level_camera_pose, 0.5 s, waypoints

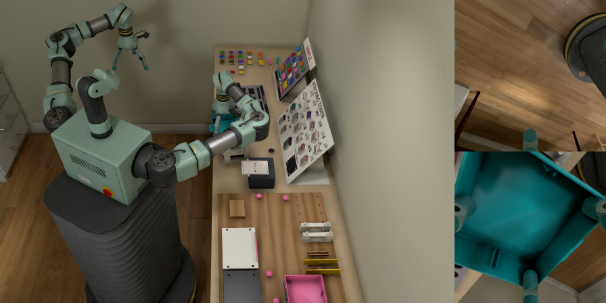R 6 1215 1274, 0 100 0, -99 0 -14, 110, tips 0 -64 146, 54 32 148, -55 32 148. L -416 1083 1534, 0 100 0, 88 0 -48, 142, tips 0 82 147, 71 -41 147, -71 -41 147. Base. Camera 1391, 2 74 67, 100 -2 0
R502804568500600500401500486110t500500500i500500500m500500500 L396771633500600500588500452142t500500500i500500500m500500500 B500500500

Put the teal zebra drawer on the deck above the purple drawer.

R503818568500600500401501486142t500474492i542521479m457519479
